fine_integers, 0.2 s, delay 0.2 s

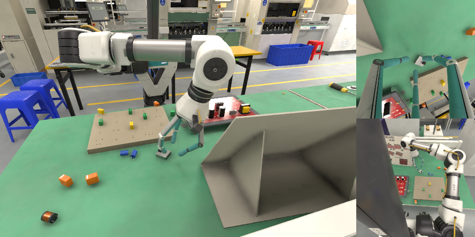R 651 -61 27, -24 -25 -94, -66 -66 35, 43, tips 0 -27 200, 25 14 199, -25 14 199. Base. Camera 1062 -176 398, -81 26 -53, 30 95 0
65094,-6056,2724,25928,-10692,-1768,4309,0,-2682,19994,2466,1428,19948,-2467,1430,19931,0,0,0

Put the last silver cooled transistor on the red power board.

65102,-6052,2734,25932,-10698,-1771,2554,0,303,19047,2471,1441,19942,-2470,1441,19926,-4,-2,-1
